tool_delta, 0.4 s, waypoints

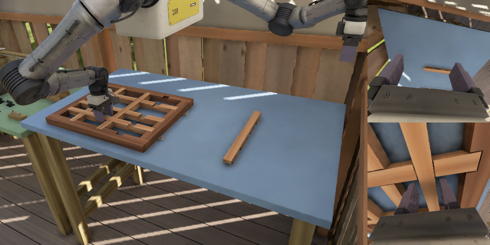R -355 574 1036, 0 100 0, -47 0 -88, 44. L 520 318 923, 0 100 0, -47 0 -88, 94. Camera 1465, -2 52 86, 100 5 0

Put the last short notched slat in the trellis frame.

R536493463500501487500 L500500500
